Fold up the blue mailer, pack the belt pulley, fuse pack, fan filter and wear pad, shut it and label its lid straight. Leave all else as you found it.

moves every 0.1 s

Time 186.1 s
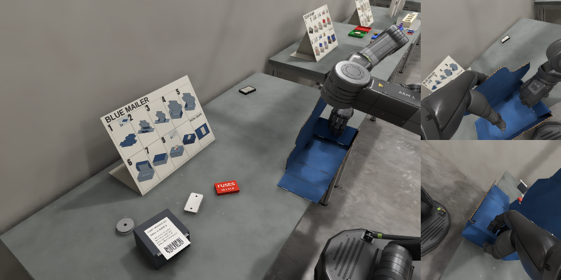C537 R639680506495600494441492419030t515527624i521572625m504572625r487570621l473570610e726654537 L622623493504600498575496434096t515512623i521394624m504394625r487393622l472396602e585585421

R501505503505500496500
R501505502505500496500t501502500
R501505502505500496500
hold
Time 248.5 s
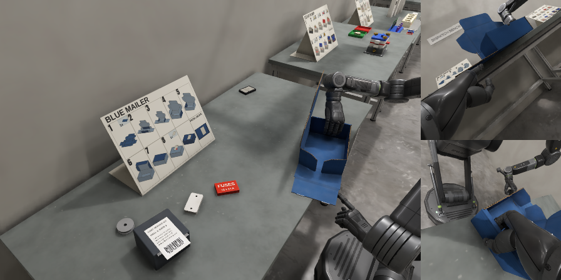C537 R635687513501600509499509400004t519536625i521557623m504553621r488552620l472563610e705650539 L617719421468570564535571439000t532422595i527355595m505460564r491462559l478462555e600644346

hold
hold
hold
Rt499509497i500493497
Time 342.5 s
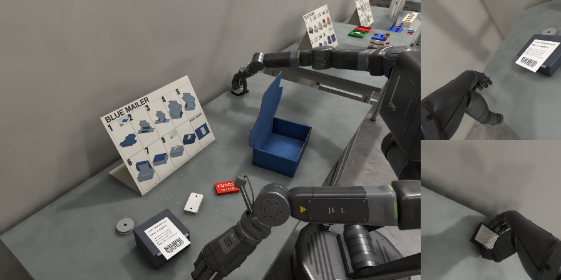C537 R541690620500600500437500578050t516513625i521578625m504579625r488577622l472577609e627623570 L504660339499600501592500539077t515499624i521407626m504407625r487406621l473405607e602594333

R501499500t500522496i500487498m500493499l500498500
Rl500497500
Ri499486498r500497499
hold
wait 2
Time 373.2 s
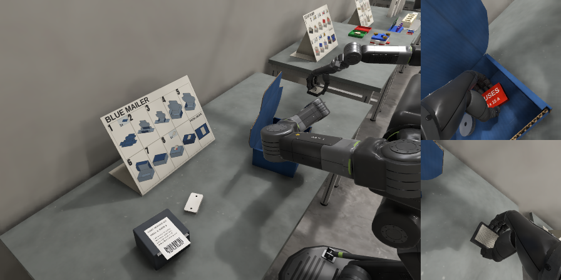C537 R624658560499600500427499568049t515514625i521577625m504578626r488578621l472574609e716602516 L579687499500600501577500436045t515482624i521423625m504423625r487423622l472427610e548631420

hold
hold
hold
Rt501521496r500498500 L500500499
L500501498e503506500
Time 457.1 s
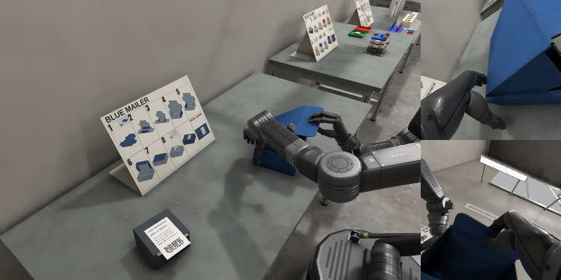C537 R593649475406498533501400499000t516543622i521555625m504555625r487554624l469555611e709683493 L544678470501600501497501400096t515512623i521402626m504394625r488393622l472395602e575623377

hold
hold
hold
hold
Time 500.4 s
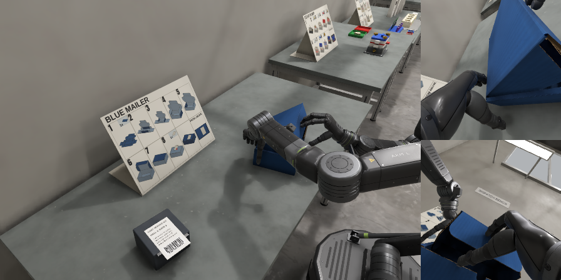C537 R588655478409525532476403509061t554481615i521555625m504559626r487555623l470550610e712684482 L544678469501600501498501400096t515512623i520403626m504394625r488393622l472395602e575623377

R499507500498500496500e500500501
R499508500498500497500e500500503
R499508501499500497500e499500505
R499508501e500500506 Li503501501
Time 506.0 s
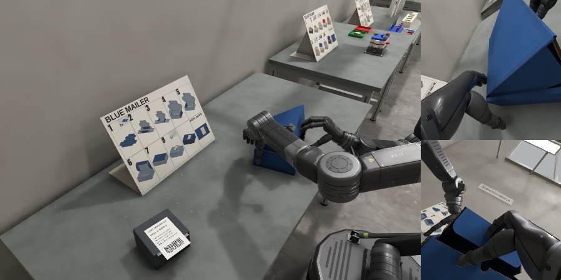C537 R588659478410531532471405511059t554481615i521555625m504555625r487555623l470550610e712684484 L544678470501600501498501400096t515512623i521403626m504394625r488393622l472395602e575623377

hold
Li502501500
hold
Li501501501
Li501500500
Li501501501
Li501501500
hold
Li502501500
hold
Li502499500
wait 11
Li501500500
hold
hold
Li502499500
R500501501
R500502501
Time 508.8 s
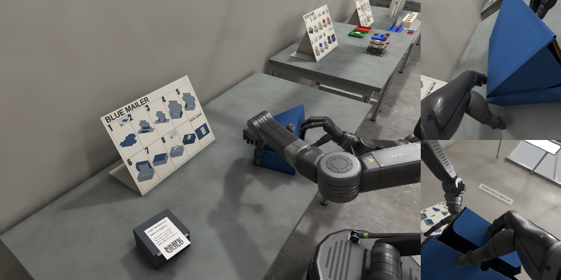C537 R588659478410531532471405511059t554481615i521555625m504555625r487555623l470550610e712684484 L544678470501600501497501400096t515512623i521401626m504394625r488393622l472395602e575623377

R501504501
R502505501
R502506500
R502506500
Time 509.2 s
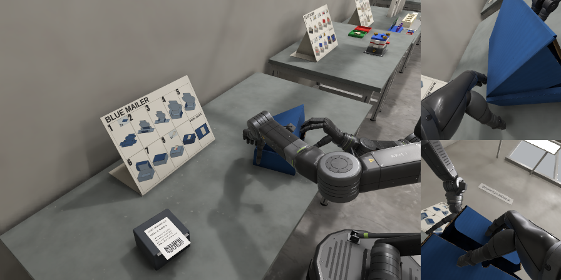C537 R588661478410531532471405511059t554481615i521555625m504555625r487555623l470550610e713684485 L544678470501600501497501400096t515512623i521401626m504394625r488393622l472395602e575623377

R502506500
R502506500
R502505500 Li501499500
R502505500
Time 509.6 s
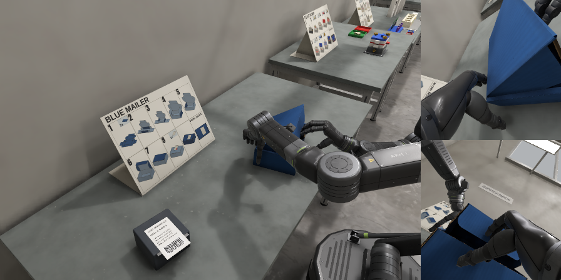C537 R589664477410531532471405511059t554481615i521555625m504555625r487555623l470550610e713684486 L544678470501600501497501400096t515512623i521401626m504394625r488393622l472395602e575623377

R502505500
R502506500 Li501500500
R502505500 Li501500499
R502504500 Li501499499
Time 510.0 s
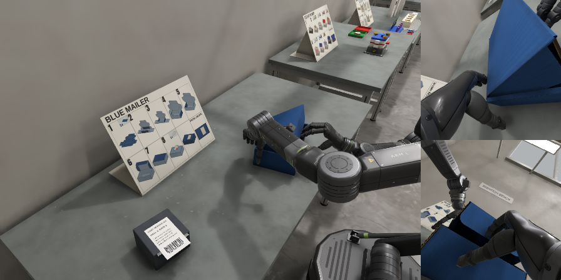C537 R590666477410531532471405511059t554481615i521555625m504555626r487555623l470550610e714684486 L544678470501600501497501400096t515512623i521400626m504394625r488393622l472395602e575623377

R501503500
Li501499500
hold
Li501502501
hold
Li501503501
hold
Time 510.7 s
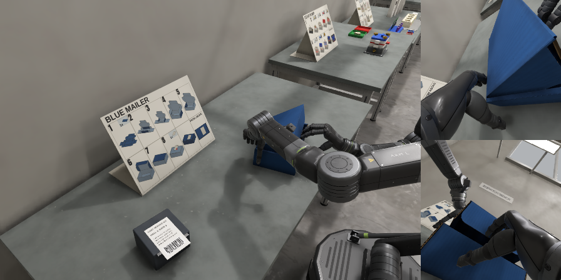C537 R590667477410531532471405511059t554481615i521555625m504555626r487555623l470550610e714684487 L544678470501600501497501400096t515512623i521401626m504394625r488393622l472395602e575623377

hold
hold
Li501503501
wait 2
Li501502500
hold
Li501500500
hold
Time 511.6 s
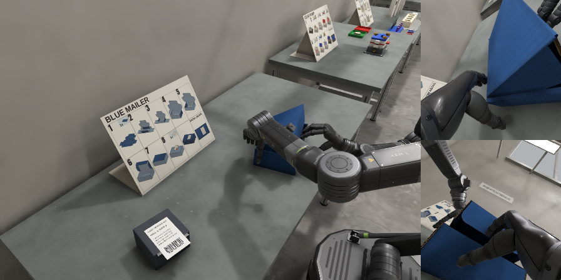C537 R590667477410531532471405511058t554481615i521555625m504554625r487555623l470550610e714684487 L544678470501600501497501400096t515512623i521401626m504394625r488393622l472395602e575623377

Li501500500
hold
hold
Li500501500
Li500502501
hold
hold
hold
Li501502500
Li501501500
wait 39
Li500501500
hold
hold
hold
hold
Li501501501
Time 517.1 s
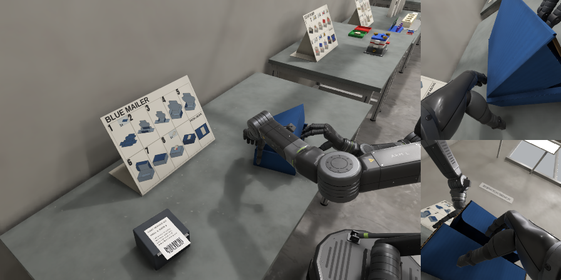C537 R590667477410531532471405511058t554481615i521555625m504554625r487555623l470550610e714684487 L544678470501600501497501400096t515512623i520403626m504394625r488393622l472395602e575623377

hold
Li501502500
Li501502500
Li501501500
Li501499500
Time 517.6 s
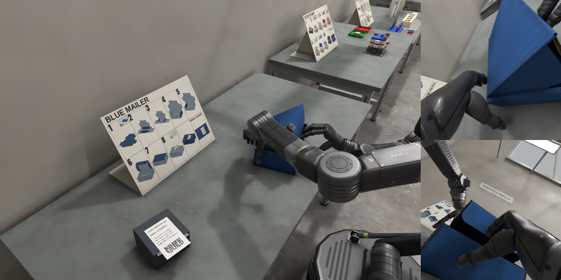C537 R590667477410531532471405511058t554481615i521555625m504554625r487555623l470550610e714684487 L544678470501600501497501400096t515512623i521402626m504394625r488393622l472395602e575623377

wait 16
L502497500i501500500
L502495500
L502493500
L502492500
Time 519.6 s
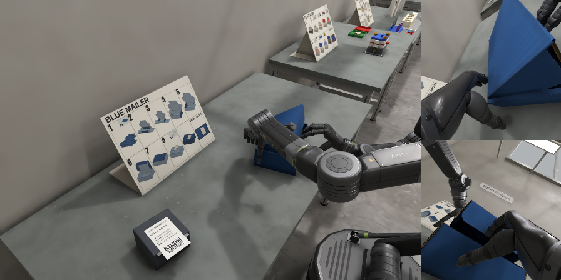C537 R590667477410531532471405511058t554481615i521555625m504554625r487555623l470550610e714684487 L544677470501600500497500400096t515512623i521402626m504394625r488393622l472395602e575623377

L502491500
L502492500
L502492500
L501493500
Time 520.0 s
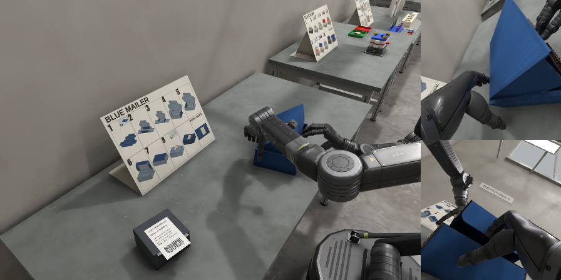C537 R590667477410531532471405511059t554481615i521555625m504554625r487555623l470550610e714684487 L545674469501600501497501400096t515512623i521402626m504394625r488393622l472395602e575621376

L501492500i500501500
L502493500
L503493500
L503494500
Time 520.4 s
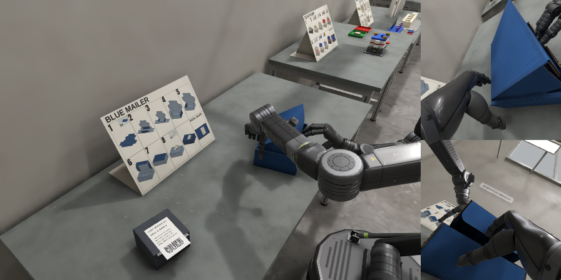C537 R590667477410531532471405511059t554481615i521555625m504554625r487555623l470550610e714684487 L545672469501600501497501400096t515512623i520402626m504394625r488393622l472395602e575620376

L504494500i501501501
L506494500
L506495500i501502500
L506496500i501501500
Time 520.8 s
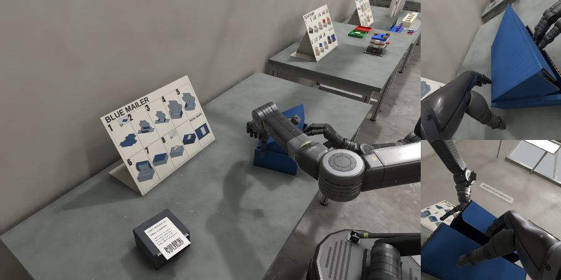C537 R590667477410531532471405511059t554481615i521555625m504554625r487555623l470550610e714684487 L547670469501600501497501400096t515512623i520402626m504394625r488393622l472395602e575620375

L506496501i501500500
L507496501
L506496501
L506496501i502500500
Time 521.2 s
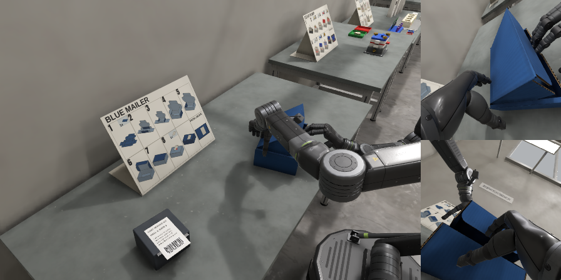C537 R590667477410531532471405511059t554481615i521555625m504554625r487555623l470550610e714684487 L549669470501600501497501400096t515512623i520402626m504394625r488393622l472395602e575619374

L506496501i502500500
L506496500i502499499
L507496500
L507496500
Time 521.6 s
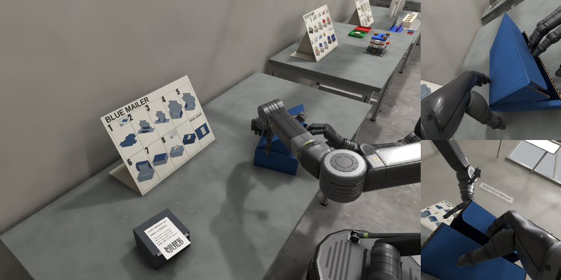C537 R590667477410531532471405511058t554481615i521555625m504554625r487555623l470550610e714684487 L551667470501600501497501400096t515512623i521400625m504394625r488393622l472395602e575618373

L506496501i501501501
L506496501i501503502
L506496501i501503501
L506496500
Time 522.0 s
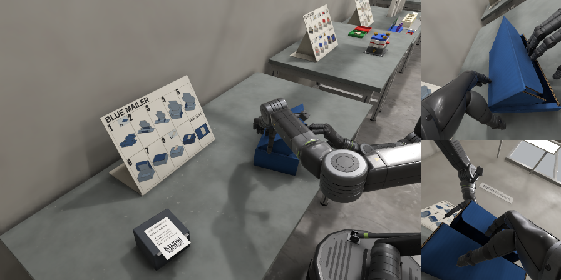C537 R590667477410531532471405511058t554481615i521555625m504554625r487555623l470550610e714684487 L553666470501600501497501400096t515512623i521401626m504394625r488393622l472395602e575618372

L507496500i501501500
L507496500
L507496501
L506496501i502501500
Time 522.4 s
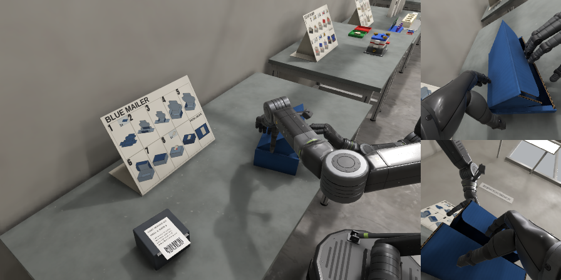C537 R590667477410531532471405511058t554481615i521555625m504554625r487555623l470550610e714684487 L555664470501600501497501400096t515512623i520401626m504394625r488393622l472395602e575617372

L507495501
L506496501
L505497500i502502501
Li502503501
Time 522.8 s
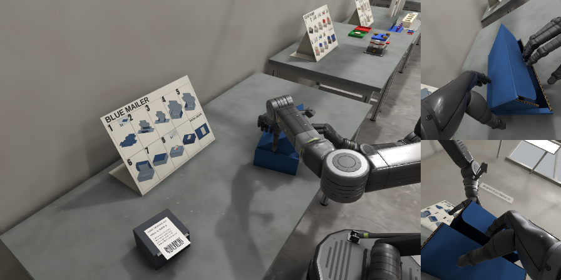C537 R590667477410531532471405511058t554481615i521555625m504554625r487555623l470550610e714684487 L557663470501600501497501400096t515512623i520400626m504394625r488393622l472395602e575617371

L502499500
hold
hold
hold
Li502503501
hold
Li503504501
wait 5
Li502503501
hold
hold
hold
Li501503500
Li501502500
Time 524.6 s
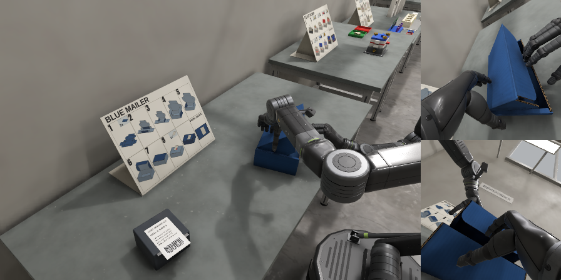C537 R590667477410531532471405511058t554481615i521555625m504554625r487555623l470550610e714684487 L557663470501600501498501400096t515512623i521402626m504394625r488393622l472395602e575617371

hold
hold
hold
Li501503501
Li501504501
hold
hold
Li502504501
hold
Li502505501
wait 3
Li501505501
hold
hold
Li501506501
hold
hold
Li501506502
Li501506502
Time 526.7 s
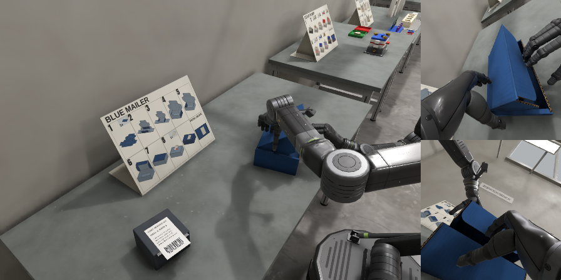C537 R590667477410531532471405511058t554481615i521555625m504554625r487555623l470550610e714684487 L557663470501600501497501400096t515512623i521403626m504394625r488393622l472395602e575617371

hold
Li502505501
Li502503500
Li502502500
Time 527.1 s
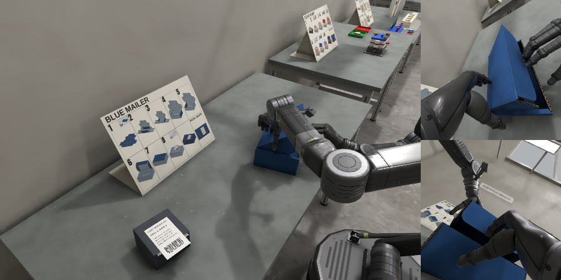C537 R590667477410531532471405511058t554481615i521555625m504554625r487555623l470550610e714684487 L557663470501600501497501400096t515512623i521403627m504394625r488393622l472395602e575617371

Li502501500
Li502501500
hold
hold
hold
Li501502501
Li501503501
hold
hold
Li501502500
hold
hold
Li501503501
Li501504501
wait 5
L501501500e499496500
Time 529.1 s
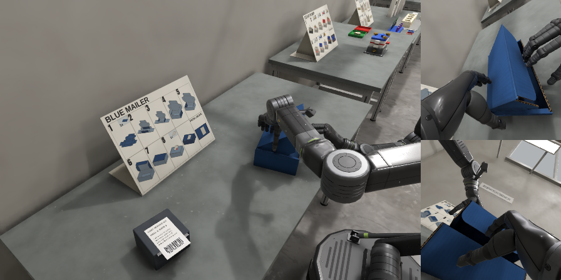C537 R590667477410531532471405511058t554481615i521555625m504554625r487555623l470550610e714684487 L557663470501600501497501400096t515512623i521402626m504394625r488393622l472395602e575617371

L502502499i501504501
L503503499
L503505499
L504506499i502505501
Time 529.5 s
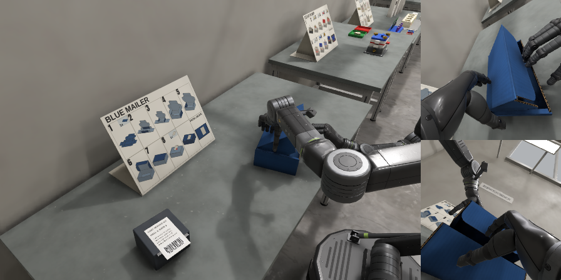C537 R590667477410531532471405511058t554481615i521554625m504554625r487555623l470550610e714684487 L557663470501600502498502400096t515512623i520402626m504394625r488393622l472395602e574616370

L504507498
Ri500501501m500502501 L505508498i503505501
R500499501i500501500m500502501 L505509499
L504508499i503506502
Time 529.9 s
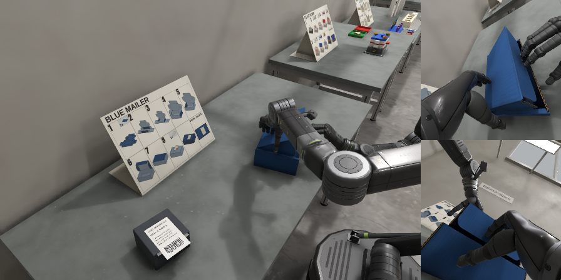C537 R590667477410531532471405511057t554481615i521553625m504553625r487555623l470550610e714684487 L558665469501600503498503400096t515512623i520402626m504394625r488393622l472395602e575616370

L504508499i503506502
Ri500502501 L504507499i503506502
Li504506501
L503506500i504505501
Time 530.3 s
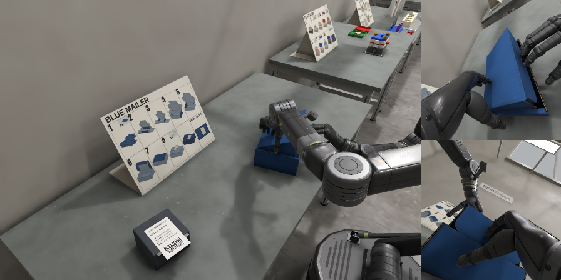C537 R590667477410531532471405511057t554481615i521553625m504553625r487555623l470550610e714684487 L559665469501600503498503400096t515512623i520402626m504394625r488393622l472395602e575617369

Ri501503501m500501501 Li504504501
Ri501504501
Li504503501
hold
Li505502500
Li505501500
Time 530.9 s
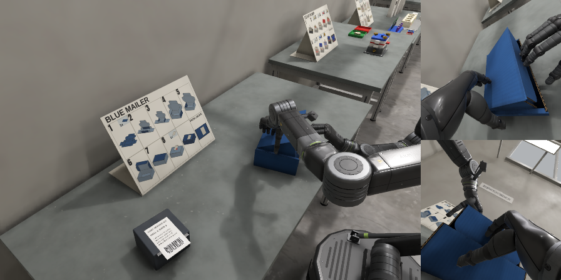C537 R590667477410531532471405511057t554481615i521553625m504552625r487555623l470550610e714684487 L558665469501600503498503400096t515512623i520401626m504394625r488393622l472395602e575617369

hold
hold
hold
hold
hold
Li505503501
hold
hold
hold
hold
Li504504501
hold
hold
hold
hold
Rm500501500
hold
hold
Ri500502501m500502501
hold
hold
hold
hold
hold
hold
Ri500503501 Li503504501
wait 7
Li504505501
hold
hold
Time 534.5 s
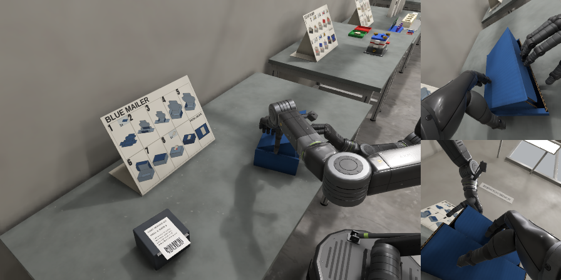C537 R590667477410531532471405511057t554481615i521553625m504553625r487555623l470550610e714684487 L558665469501600503498503400096t515512623i521401626m504394625r488393622l472395602e575617369

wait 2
Ri501504501
Rm500501501 Li503505501
Li503506501
Ri500503501
hold
Li503507502
Li503508502
Rm499502501
Li504507502
Ri500502501
hold
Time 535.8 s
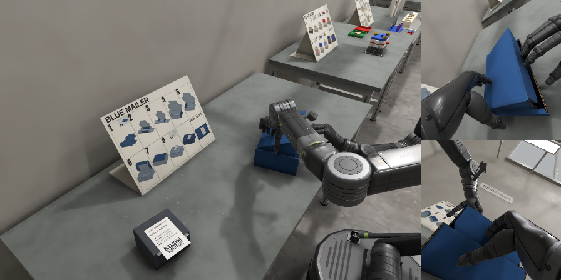C537 R590667477410531531471405511056t554481615i521553625m504552625r487555623l470550610e714684487 L558665469501600503498503400096t515512623i521402627m504394625r488393622l472395602e575617369

Li504506501
Li504505501
Rm500503501 Li504504500
Li504503500
hold
Rm500502501
hold
Li503505502
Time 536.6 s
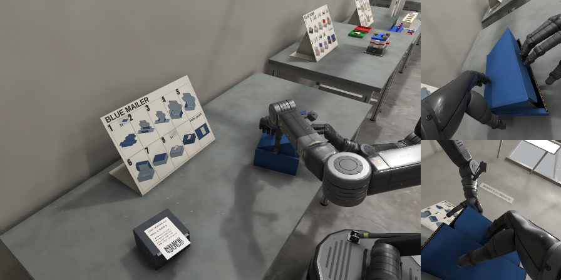C537 R590667477410531532471405511057t554481615i521553625m504553625r487555623l470550610e714684487 L558665469501600503498503400096t515512623i521401625m504394625r488393622l472395602e575617369

Li503506502
Li503507502
hold
Li503506501
Ri501503501
Li503505501
Rm500501501
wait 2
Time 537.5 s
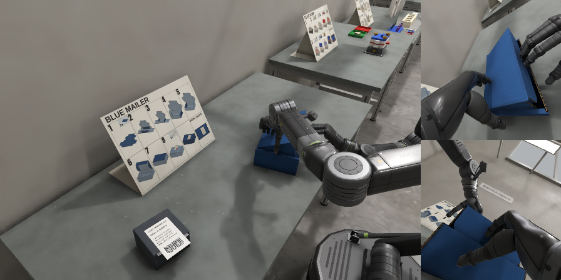C537 R590667477410531532471405511056t554481615i522553625m504552625r487555623l470550610e714684487 L559665469501600503498503400096t515512623i521402626m504394625r488393622l472395602e575617369

hold
hold
hold
hold
hold
Li504506501
hold
hold
hold
Li503507502
hold
hold
hold
hold
Li503506501
Li504505501
hold
Li504504501
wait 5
Li503504501
hold
Li503503501
hold
hold
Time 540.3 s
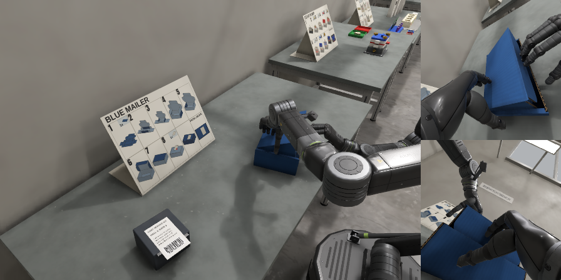C537 R590667477410531532471405511056t554481615i522553625m504552625r487555623l470550610e714684487 L559665469501600503498503400096t515512623i521402626m504394625r488393622l472395602e575617369

L503505500i504503500
Li504502500
hold
R500501501
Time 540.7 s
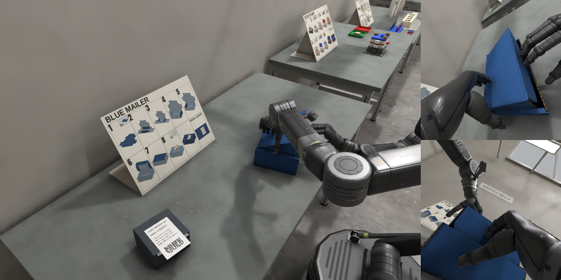C537 R590667477410531532471405511056t554481615i522553625m504552625r487555623l470550610e714684487 L558665469501600503498503400096t515512623i521401626m504394625r488393622l472395602e575617369

R500504501 L504506500i504503501
R501505501i500503501 L504507500i503504501
R501505501 L504507500
R501503501 L504508500i503505501
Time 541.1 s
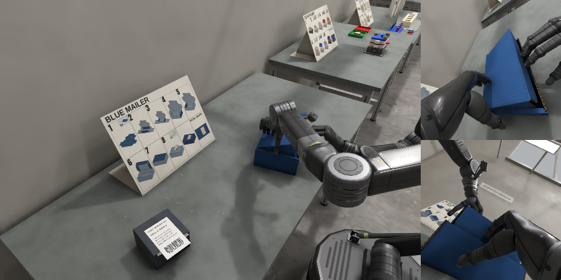C537 R591669476410531531471405511056t554481615i521553625m504552625r487555623l470550610e715684487 L559666469501600503498503400096t515512623i521401626m504394625r488393622l472395602e575617369

R501502501 L504508500
R503500500 L504508500i503506502
R504498500499500499500 L504508499i503506502
R505497500 L504508499
